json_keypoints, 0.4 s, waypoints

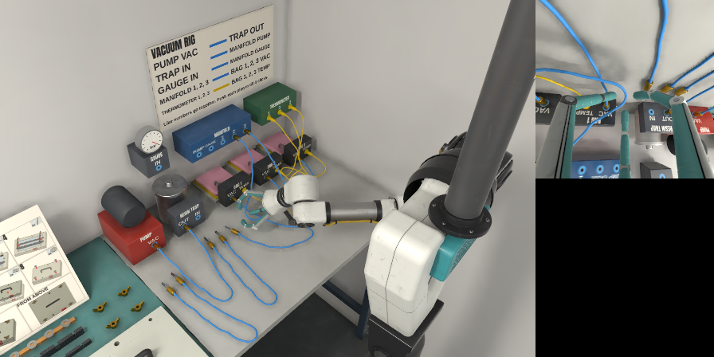R 627 -194 50, 70 10 -70, 22 91 35, 37, tips 0 -25 199, 22 13 199, -21 13 199. Base. Camera -149 555 1101, 51 -57 -64, -74 -67 0
{"arm": {"points": [542.2, -205.9, 134.5, 620.4, -219.9, 40.1, 632.9, -167.9, 60.0], "thumb": [0.0, -25.0, 199.3], "index": [21.6, 12.7, 199.1], "middle": [-21.4, 12.6, 199.3]}, "base": [0.0, 0.0, 0.000]}

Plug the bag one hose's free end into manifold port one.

{"arm": {"points": [531.8, -178.4, 160.1, 611.0, -185.5, 67.7, 620.4, -146.0, 82.8], "thumb": [0.0, -20.6, 198.5], "index": [16.7, 9.7, 198.3], "middle": [-15.4, 9.2, 198.5]}}
